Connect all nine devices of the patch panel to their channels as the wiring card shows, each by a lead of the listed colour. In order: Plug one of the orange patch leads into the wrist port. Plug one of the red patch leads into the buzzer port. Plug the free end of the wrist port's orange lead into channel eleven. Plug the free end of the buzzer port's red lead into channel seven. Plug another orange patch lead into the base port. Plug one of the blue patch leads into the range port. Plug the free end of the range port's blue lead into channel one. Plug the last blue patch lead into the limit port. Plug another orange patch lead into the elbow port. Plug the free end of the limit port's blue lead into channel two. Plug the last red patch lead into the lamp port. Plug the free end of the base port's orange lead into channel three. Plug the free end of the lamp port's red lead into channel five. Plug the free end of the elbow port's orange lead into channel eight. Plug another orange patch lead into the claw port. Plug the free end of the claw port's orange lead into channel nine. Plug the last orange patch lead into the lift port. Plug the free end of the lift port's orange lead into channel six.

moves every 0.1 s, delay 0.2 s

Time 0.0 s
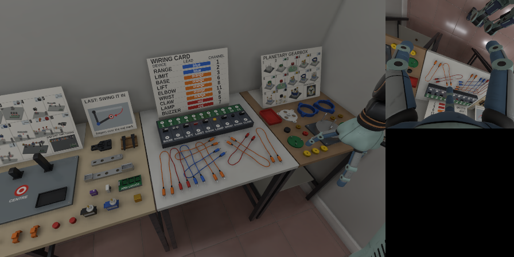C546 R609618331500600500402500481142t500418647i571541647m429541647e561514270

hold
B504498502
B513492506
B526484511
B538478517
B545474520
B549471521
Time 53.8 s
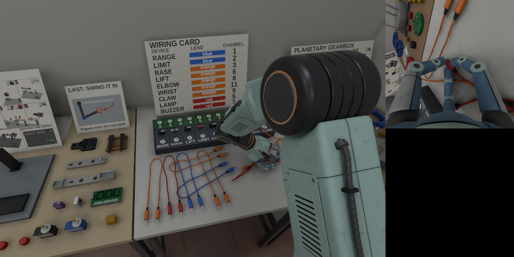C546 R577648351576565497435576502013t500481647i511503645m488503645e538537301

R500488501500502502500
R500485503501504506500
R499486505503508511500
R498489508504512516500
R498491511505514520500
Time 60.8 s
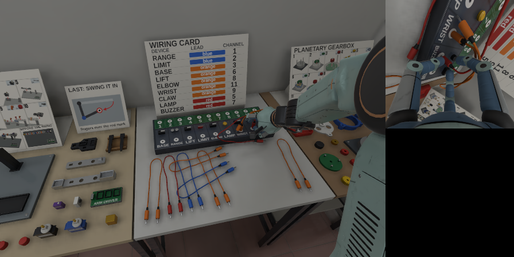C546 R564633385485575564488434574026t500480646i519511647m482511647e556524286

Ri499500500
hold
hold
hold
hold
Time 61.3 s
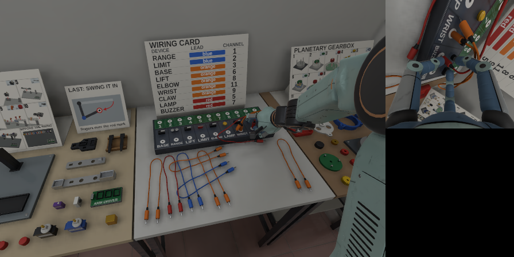C546 R564633385485575564488434574026t500480646i518510646m482511647e556524286

Rt500503500i497498500m503498500
Ri486492494m515491493
Ri483490491m517490491
Ri484491490m516490490
Ri484492489m516492489
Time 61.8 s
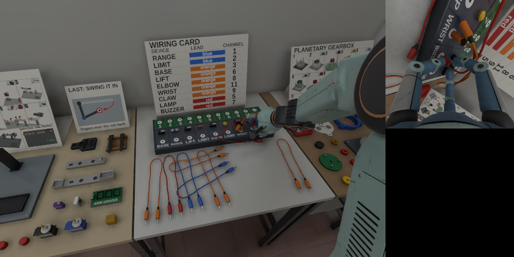C546 R564633385485575564488434574013t500482646i511506644m489506644e556524286

Rt500501500i483494488m517494488
Rt500502500i483495489m516495489
Rt500504500i484496490
Rt500505499
Rt500506499
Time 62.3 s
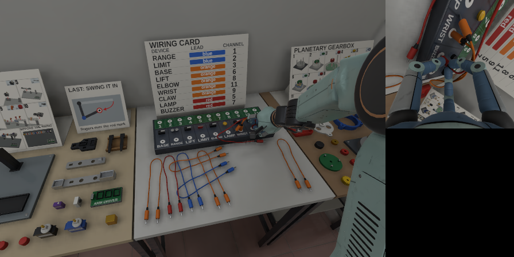C546 R564633385485575564488434574008t500482647i509501641m492501641e556524286

hold
hold
R499503503
R499505504
R499509504t500500499
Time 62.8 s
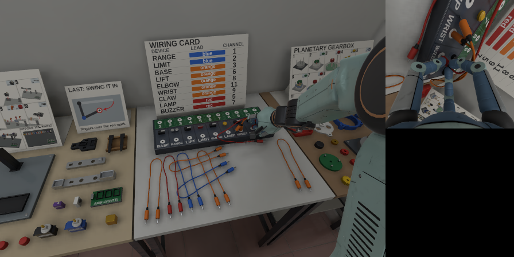C546 R564633385485575564488434574007t500483648i509502641m491502642e556524286

R499511504t500498498
R499512503t500497498m516492489
R500512503t500496499m516493489
hold
Rt500500502
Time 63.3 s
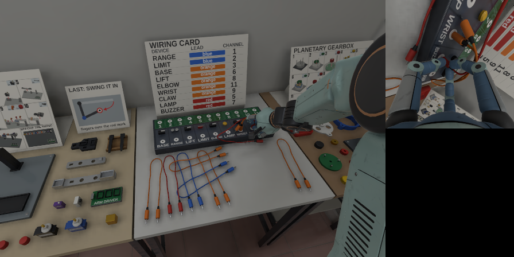C546 R564635386485575565488434574008t500482645i508503641m492504641e556525288

R500506501
R500503500498500499500
R500503500
Rt500504499
Rt500506499
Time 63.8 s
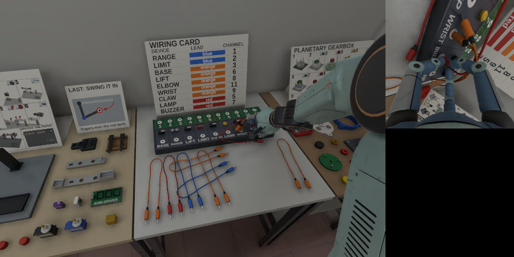C546 R564634386485575564487434574009t500480647i509502641m492504641e556524287

Rt500508498
Rt500510497
Rt500510496
Rt500510495
R499506502
R499508503
R499511503
R499513504
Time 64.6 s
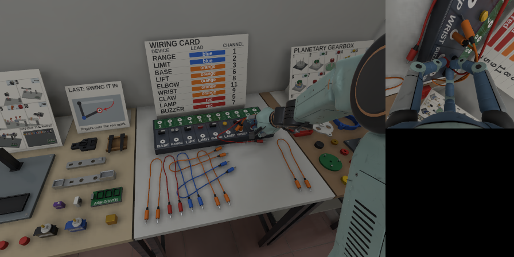C546 R564635386485575564488434574007t500484646i508504641m492505641e556524287

R499514504
R499514503t500496502
Rt500493503
R499512504t500490504
R499507503t500492502
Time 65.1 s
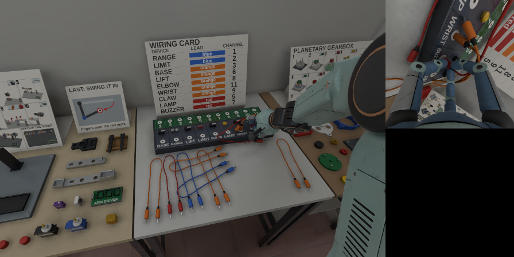C546 R564636386485575565488434574008t500486645i508507641m492508641e556525289

R499504502t500497501
R500501501t500501499
R500499500
Rt500507497
Rt500510496
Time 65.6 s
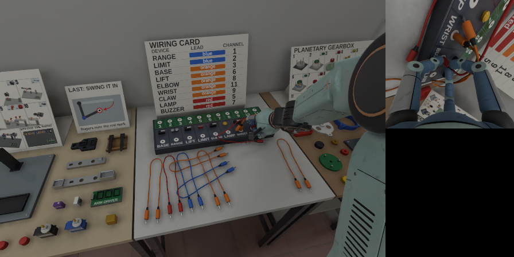C546 R564635386485575564487434574011t500478648i509502640m491503640e556525288

Rt500514495i484497491
Rt500515495
Rt500515496
Ri484495490
Rt500496500i506506504m494505504
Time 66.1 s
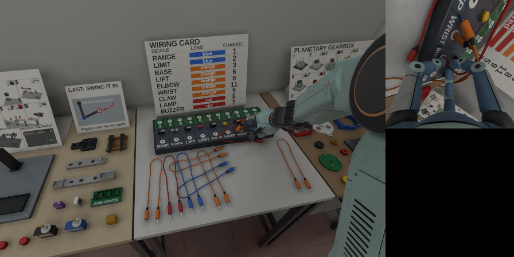C546 R564635386485576564487435575007t500483646i508502641m491503641e556525287

Rt500493499i513510506m488508506
Rt500492499i515511507m486509507
Rt500493499i513510505m490507504
R500499500t500498500i509506502m498501500
R500495498t500501500i505504501m502499499
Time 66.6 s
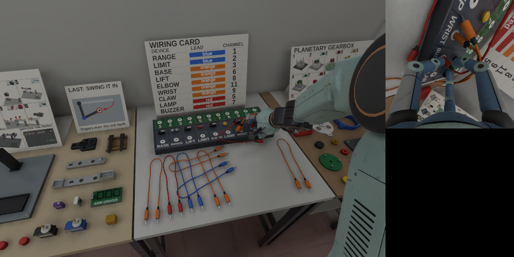C546 R564636386485576564487435575025t500479646i517510646m482510647e556525287

R500490497t500503501i502502500m503498499
R501485494i499500500
R502482490i498499499
R500483485i497499499
R497487480i496498499
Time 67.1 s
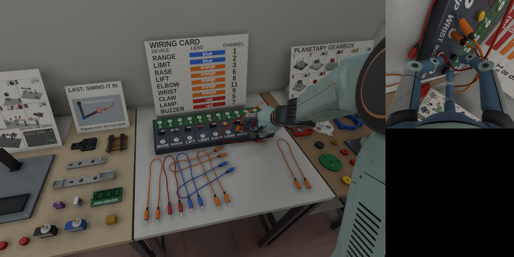C546 R564632384485576564487435575032t500479647i524515648m481511647e556523284

R493491477i496497499
R489496477i496497499
R488499478
R490501482
R495501489
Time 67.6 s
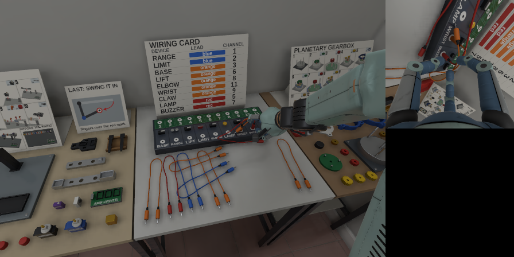C546 R562625374486575564487434574028t500479647i520512647m482511647e553517273

hold
R500501500
hold
hold
hold
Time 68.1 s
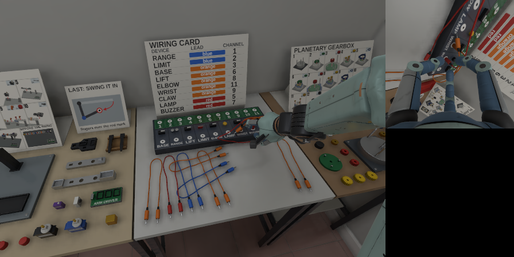C546 R559625368486576564487435575026t500479647i518511647m482511647e552515269

hold
R498501501496502506500t500503499i497498499m504498499
R497503501492504512500t500507498i493495497m508495497
R498505501489505516500t500503499i497498499m503498499
R498506500487506519500t500499501i500500501m499500501
R497507500485506521500t500497501
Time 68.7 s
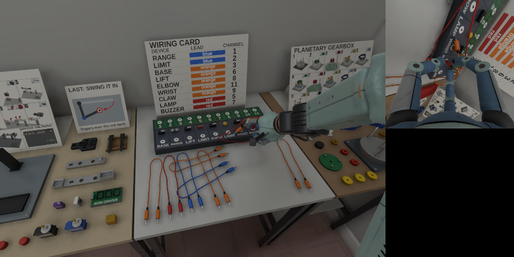C546 R558626369480578560495438578021t500482646i516509646m484509646e552516271

R497507501485506521500
R498506501486506520500i501501500m499501500
R498506501486506520500
R498505501488505517500
R498505501491503514500
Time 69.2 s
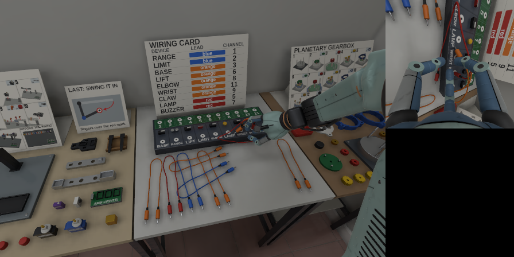C546 R556629368457579543524464590021t500481647i516509647m484509647e558521281

R498503500495502508500
hold
hold
R500500500
hold
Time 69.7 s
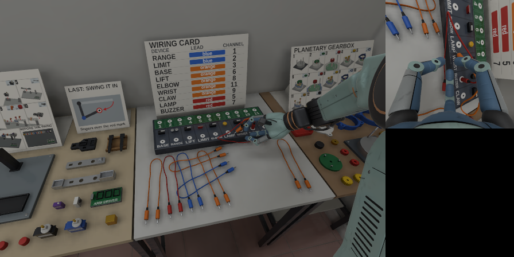C546 R555631368443574535535483592022t500481647i516510646m484510647e562525288

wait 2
R495506508497503499500
R490511516494506498500
R490510517495505498500
R492506514497503499500
R494503512
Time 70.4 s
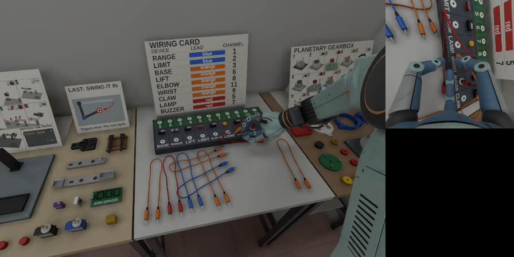C546 R553634372446577534539487591022t500481647i516510646m484510647e561527290

R495502510
R497503508
R498502506
hold
hold
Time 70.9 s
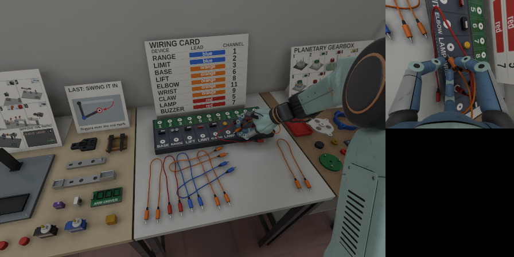C546 R550636378447578534541489590022t500481647i516510646m484510647e560530294

hold
Ri501500501
hold
hold
R498501499
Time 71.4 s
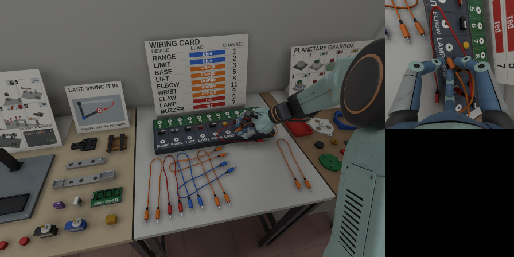C546 R549636379447578534541489590022t500481647i516510646m484510647e560530294

R497501499
R498501499
hold
hold
Ri500500499
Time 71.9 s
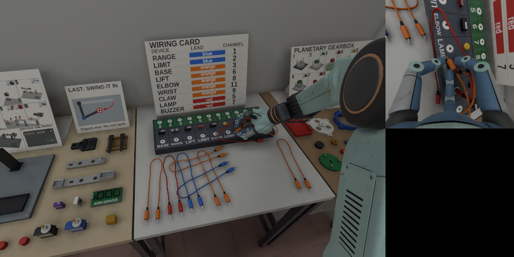C546 R548636378447578534541489590022t500481647i517510647m484510647e560530294

Ri492495499m508495500
Ri483490490m517490490
Ri483491490
Ri483492489m517491489
Ri481496489m519495489
Ri479500489m521499489
Ri478502489m520500489
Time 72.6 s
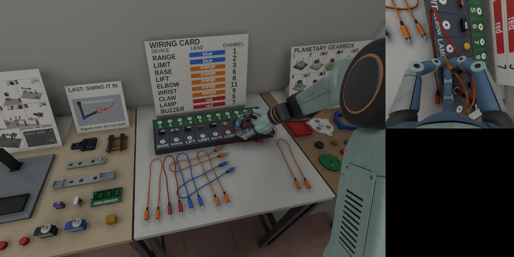C546 R548636379447578534541489590013t500481647i512501643m488501643e560530294

hold
Ri479500489
hold
hold
R502497497
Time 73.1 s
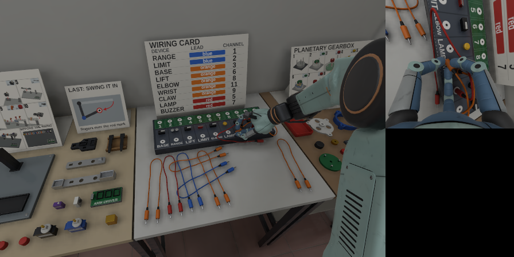C546 R548636378447578534541489590012t500481647i511503643m488503644e560530294

R504492494501499499500
R507486492504496497500
R509482492506493495500
R512477495509491492500
R515474500512488489500
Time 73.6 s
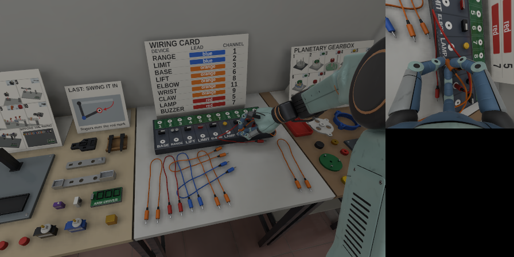C546 R551632376448578535537484591012t500481647i511503643m488503644e560528291

R516475507514486488500
R518476514516484487500
R517480519515484486500
R516484524515485486500
R516490530516485487500
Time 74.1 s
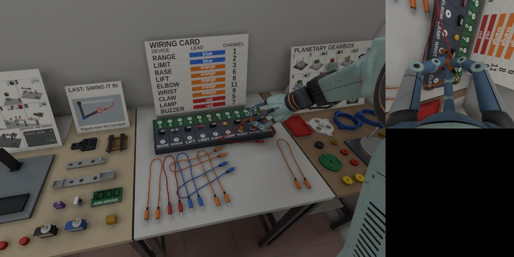C546 R560619379456579542507456589012t500481647i511503643m488503644e559523284

R515495535516485488500
R514503537514486488500
R513509539513487489500
R512515540512490491500
R511520539511492492500
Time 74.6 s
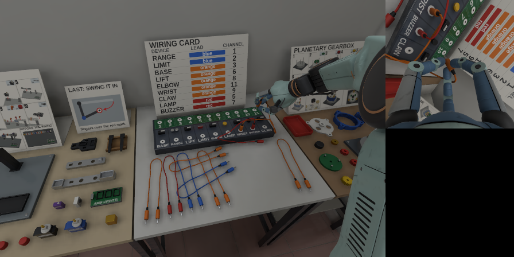C546 R568616397461576551470437571012t500481647i510504644m487500643e563528291

R509523532509493494500
R507523523506495495500
R504521513504498497500
R501517505502499499500
R500510501
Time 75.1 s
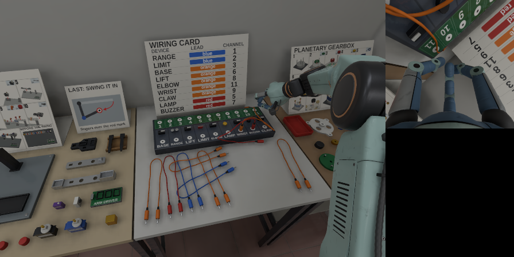C546 R574628414463573557453432556008t500481647i498509639m507496631e568542305

hold
hold
hold
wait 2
R501493498i516504507m476514516
R503486497500501500500
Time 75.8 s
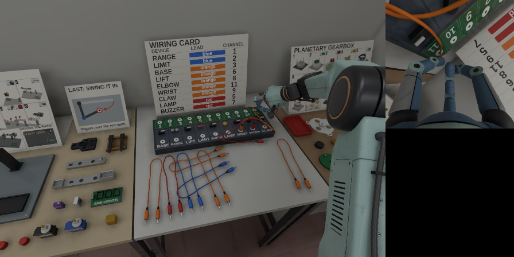C546 R574631415462573558452432555009t500481647i498509639m508496631e569545307

R504484497498504502500
R503487497495507505500i509498502
R502491497491511508500
R501495497489516511500
R500498498488519512500
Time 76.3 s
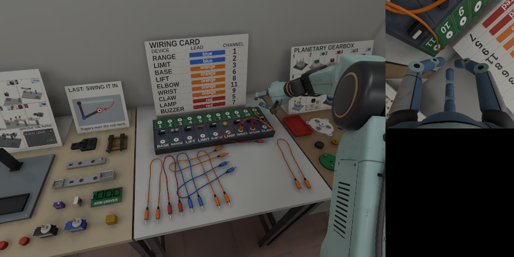C546 R575625414463573558458432560020t500481647i513512646m485509646e569542304

R499500498487519513500
R498500498487520513500
R499501498487520512500
R499500498487521511500
R499500498488521511500
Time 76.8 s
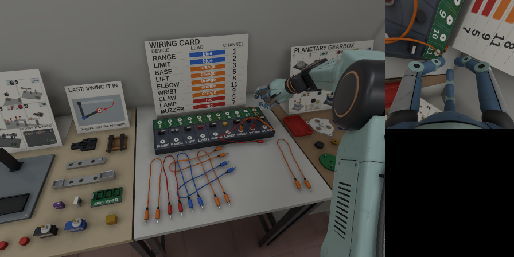C546 R575624412465577553498443582022t500481647i516510646m484510647e568541304

R498500498488521511500
R499500498488521511500
R499500498488522511500
R499501497489522510500
R499500497489523510500
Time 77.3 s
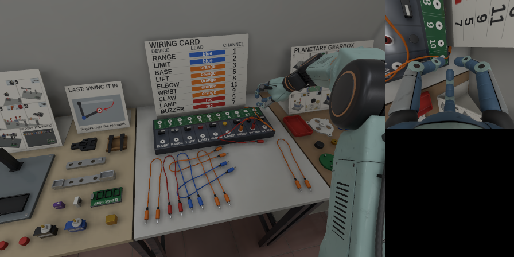C546 R575624411468582548543467584022t500481647i516510646m484510647e567541304

R499500498489523510500
R499500498489523509500
R498500498489523509500
R498500498489523509500
R499500498490524508500
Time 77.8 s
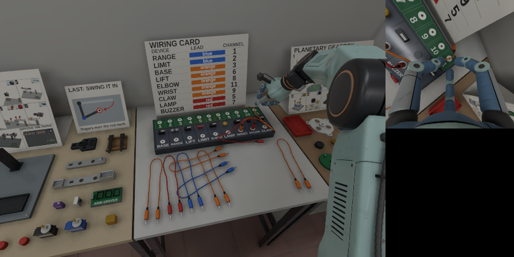C546 R574625410472586544579495561022t500481647i516510646m484510647e566541304

R499500498491524508500
R499500497491524508500
R499500498491524507500
R499500498491524507500
R498500498491525507500
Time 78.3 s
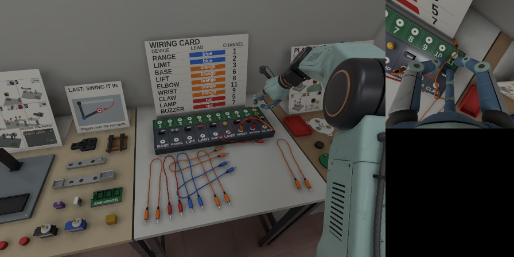C546 R574625408477589539597517519022t500481647i516510646m484510647e564541304

R499501498492525507500
R499501498492525506500
R499500497492525506500
R499500497493526506500
R499500498493526506500
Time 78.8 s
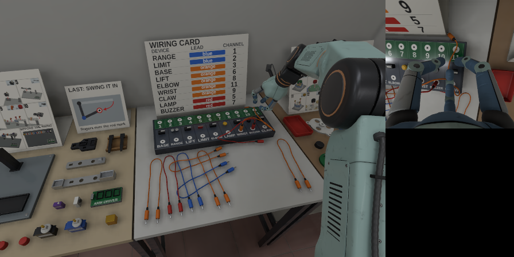C546 R573625407482592534591529470022t500481647i516510646m484510647e563541305

R498500498494526505500
R498500498494526505500
R499500498495526505500
R499501498495526504500
R499502498495524504500
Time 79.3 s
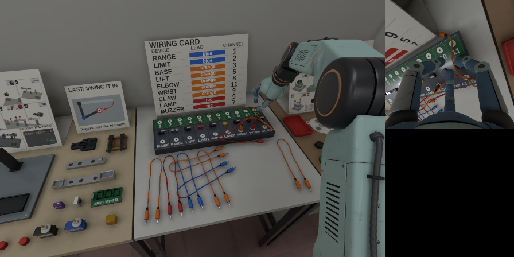C546 R572625406488594530562531428022t500481647i516510646m484510647e561540305

R499504498496522503500
R499508498497517502500
R499509499498511501500
R500506500
hold
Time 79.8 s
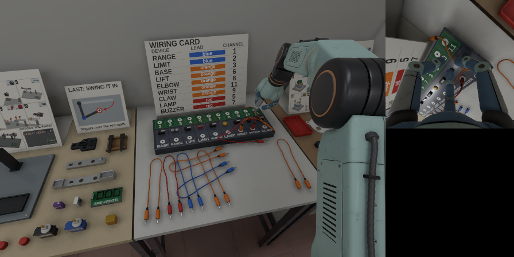C546 R572627404494596527524528407022t500481647i516510646m484510647e559541305

R500501500500500500500
hold
hold
hold
R499507508501500501500
R498515516
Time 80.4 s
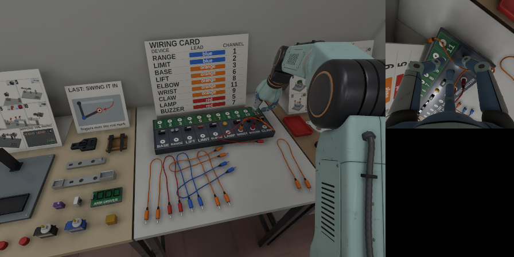C546 R572629404495596526519527406022t500481647i516510646m484510647e559542306

R498519514
R498517507
R499512502
R500509501
R500506501
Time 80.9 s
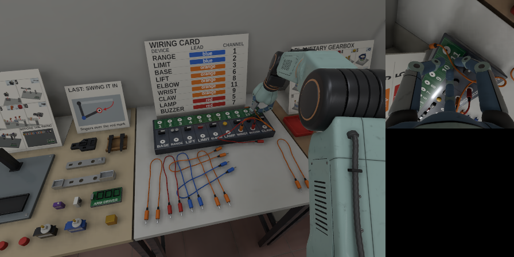C546 R571636409494596527519528406022t500481647i516510646m484510647e560548311

R500503500
hold
hold
R500501500i500500501
hold
hold
Ri497498500m503499500
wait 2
Rm502498500
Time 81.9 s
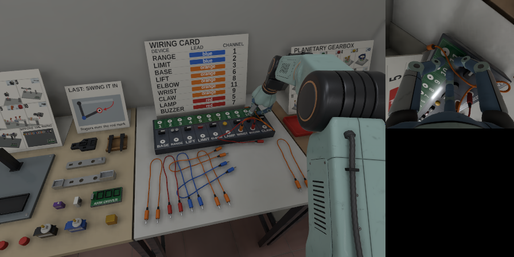C546 R571638410494596527519528406021t500481647i516509647m484509647e560549312

Rm502498500
Ri499499500
hold
Ri498499500m501499500
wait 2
R499500500
R499499500
hold
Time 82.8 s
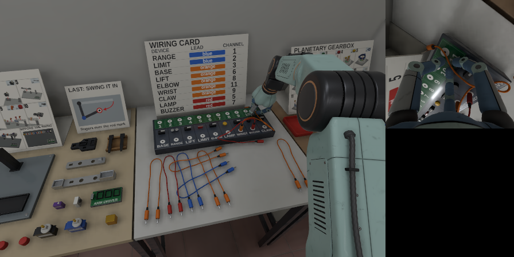C546 R571638410494596527519528406015t500481647i513507647m488506647e560549312

hold
hold
Ri497499500m503499500
hold
hold
Ri497498500m503499500
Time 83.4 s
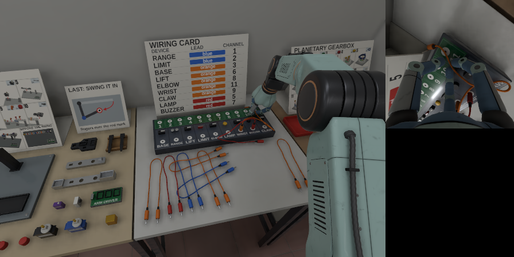C546 R571638410494596527519528406013t500481647i511506647m489506647e560549311

hold
Rm502499500
hold
hold
hold
Ri496498498m504498498
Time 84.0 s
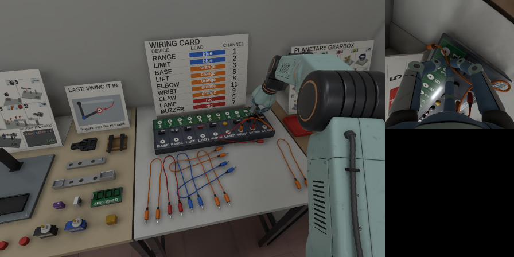C546 R571638410494596527519528406010t500481647i509505647m491505647e560549311

hold
hold
Ri496499498m504499498
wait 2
Ri496499498m504499498
hold
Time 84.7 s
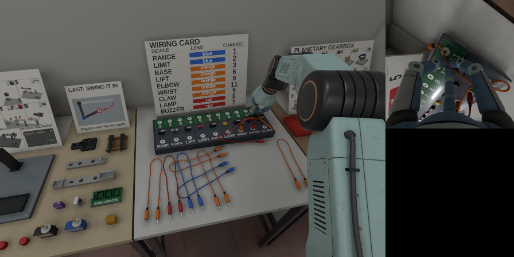C546 R571638410494596527519528406008t500481647i508503647m492503647e560549311

hold
R501496501m504499498
R501491501
R502487501
R502484502
